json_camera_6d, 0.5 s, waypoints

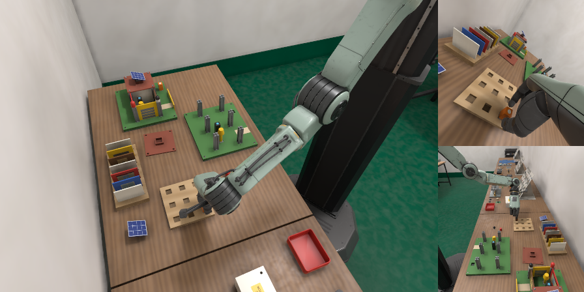R -45 183 928, -1 66 75, -27 -73 63, 16, tips 19 32 149, 21 81 150, 8 52 89, -13 48 79. Base. Camera 1675, 1 -66 -75
{"arm": {"position": [-0.045, 0.183, 0.928], "rotation": [-0.963, 0.198, -0.183, -0.269, -0.726, 0.632], "gripper": 0.016, "thumb": [0.019, 0.032, 0.149], "index": [0.021, 0.081, 0.150], "middle": [0.008, 0.052, 0.089], "ring": [-0.013, 0.048, 0.079]}, "base": [0.000, 0.000, 0.000]}

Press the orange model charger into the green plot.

{"arm": {"position": [-0.045, 0.186, 0.930], "rotation": [-0.963, 0.197, -0.184, -0.270, -0.726, 0.633], "gripper": 0.014, "thumb": [0.019, 0.034, 0.149], "index": [0.020, 0.079, 0.150], "middle": [0.008, 0.053, 0.089], "ring": [-0.014, 0.048, 0.080]}, "base": [0.000, 0.000, 0.000]}
